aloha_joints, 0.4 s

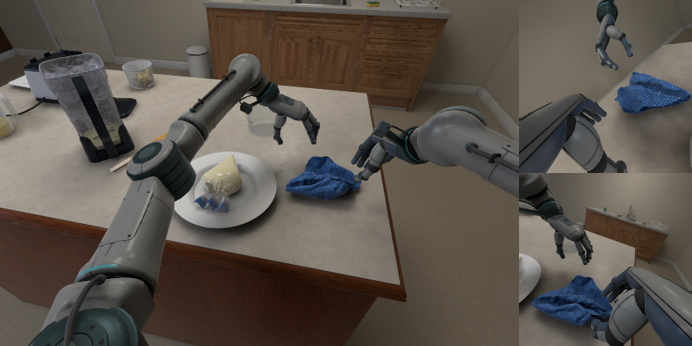R joints 114 12 69 73 -54 -47 53, 612 137 1018, -16 35 -92, 92 40 -1, 40, tips 15 20 122, 21 75 123, 4 75 123, -13 76 120, -28 77 107. L joints 86 44 112 39 -31 -100 -42, 672 328 981, 11 -16 -98, -40 90 -19, 78, tips 15 -1 122, 21 -94 122, 4 -94 123, -12 -95 120, -28 -94 102. Torso joints 756. Camera 117 49 1418, 59 44 -68, 59 -81 0
[1.495, 0.772, 1.958, 0.680, -0.543, -1.738, -0.735, 0.84, 0.015, -0.001, 0.122, 0.021, -0.094, 0.122, 0.004, -0.094, 0.123, -0.012, -0.095, 0.120, -0.028, -0.094, 0.102, 1.996, 0.217, 1.197, 1.280, -0.942, -0.827, 0.925, 0.43, 0.015, 0.020, 0.122, 0.021, 0.075, 0.123, 0.004, 0.075, 0.123, -0.013, 0.076, 0.120, -0.028, 0.077, 0.107, 0.756]

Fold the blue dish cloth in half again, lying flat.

[1.515, 0.894, 1.889, 0.931, -0.673, -1.520, -0.420, 0.55, 0.015, -0.014, 0.122, 0.021, -0.082, 0.123, 0.004, -0.079, 0.123, -0.012, -0.081, 0.119, -0.028, -0.085, 0.106, 2.021, 0.209, 1.156, 1.331, -0.997, -0.769, 1.024, 0.43, 0.015, 0.020, 0.121, 0.021, 0.076, 0.123, 0.004, 0.075, 0.122, -0.013, 0.076, 0.120, -0.027, 0.077, 0.107, 0.756]
